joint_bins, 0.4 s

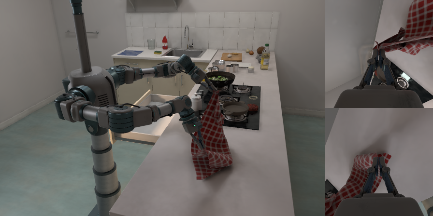R joints 96 22 -99 87 -110 78 -63, 611 -76 1105, 43 -9 -90, -68 -68 -27, 2. L joints 81 49 -60 110 -128 85 -25, 605 239 1266, 75 0 -66, -65 -21 -74, 3. Torso joints 479. Base. Camera 823 -1124 1792, -32 85 -42, 94 34 -4

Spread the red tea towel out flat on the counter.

139 169 137 145 118 106 104 13 126 119 140 103 121 119 164 14 128 128 128 128
